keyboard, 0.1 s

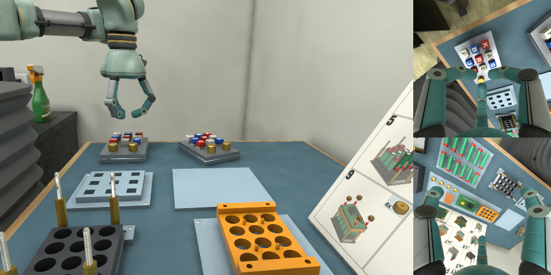R -57 -51 130, 0 100 0, -15 0 99, 142, tips 0 -82 147, 71 41 147, -71 41 147. L -180 139 610, 0 100 0, 96 0 29, 22, tips 0 20 133, 17 -9 132, -16 -9 132. Camera 1025, 1 28 96, 100 -4 0

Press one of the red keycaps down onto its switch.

L> d5 r3 s22 z3
